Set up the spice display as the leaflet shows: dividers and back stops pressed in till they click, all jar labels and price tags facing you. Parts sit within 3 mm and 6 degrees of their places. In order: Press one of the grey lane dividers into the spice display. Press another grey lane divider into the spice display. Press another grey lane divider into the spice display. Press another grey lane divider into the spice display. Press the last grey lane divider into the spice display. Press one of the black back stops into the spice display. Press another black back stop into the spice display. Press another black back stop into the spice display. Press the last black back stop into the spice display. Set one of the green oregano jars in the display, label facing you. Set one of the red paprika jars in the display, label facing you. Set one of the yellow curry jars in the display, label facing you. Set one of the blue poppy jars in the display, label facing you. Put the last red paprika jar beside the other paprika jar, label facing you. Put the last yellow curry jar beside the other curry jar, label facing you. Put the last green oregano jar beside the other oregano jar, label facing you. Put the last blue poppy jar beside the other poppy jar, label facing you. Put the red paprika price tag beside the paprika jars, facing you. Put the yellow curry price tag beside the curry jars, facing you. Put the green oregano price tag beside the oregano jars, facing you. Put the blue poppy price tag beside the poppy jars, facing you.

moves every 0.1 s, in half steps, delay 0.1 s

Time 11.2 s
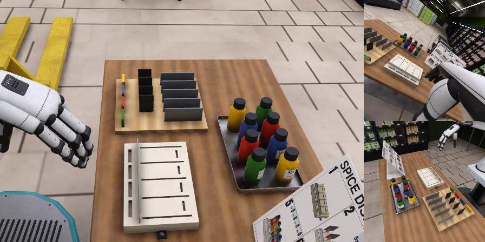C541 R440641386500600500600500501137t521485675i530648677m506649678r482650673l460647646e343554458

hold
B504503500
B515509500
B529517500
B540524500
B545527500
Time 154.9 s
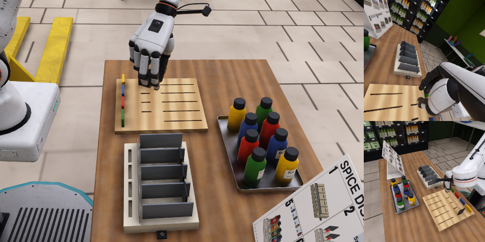C541 R491667492497600494463494407020t521546676i534587678m509587678r486557593l470555585e418563481

R474498576502466499500
R474498573502466499500
R477498569501468502500
R477500567501470502500
R479504563503470500500
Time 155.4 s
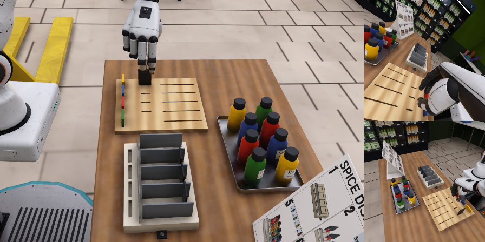C541 R484667512499600493494493400020t521546676i534587678m509587678r486557593l470555585e412562487

R481508559502472499500
R484518546502478499500
R488534531503486500500
R492544513503492500500
R497542502
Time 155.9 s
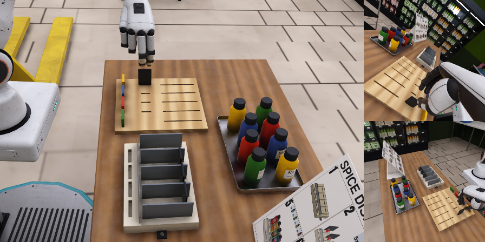C541 R480673525500600494514494401020t521546676i534587678m509587678r486557593l470555585e410564492

R499536498
R500530497
R500524497
R499520498
R499512498
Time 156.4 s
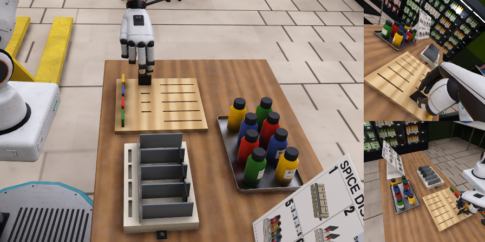C541 R480682526500600494515494401020t521546676i534587678m509587678r486557593l470555585e413566495

hold
hold
R498498497
hold
Rt500504500i500495500m500495500
hold
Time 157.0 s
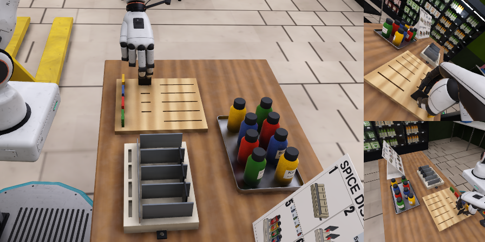C541 R480683526500600494515494401018t521547676i534586678m509586678r486557593l470555585e413566495

Ri500494500m500495500
R499498498t500503500i500494500m500495500
Rt500503500i500494500m500495500
Rt500503500i500494499m500495500
Rt500503500i500495499m500495500
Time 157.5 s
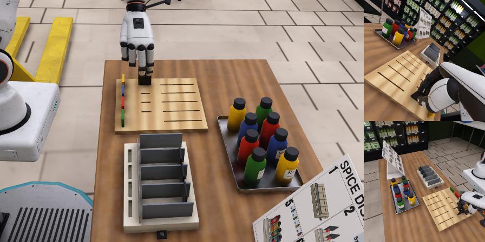C541 R480683526500600494515494401004t521552676i534577678m509577678r486557593l470555585e413566495

Rt500503499i499497499m500499499
Rt501513496i498493498m500495497r500501497l500501497
Rt503523492i497489496m499492495r500500496l501500496
Rt503525490i497487494m499490494r500500496l501501496
Rt503525490i497486494m499489494r500500496l501501496
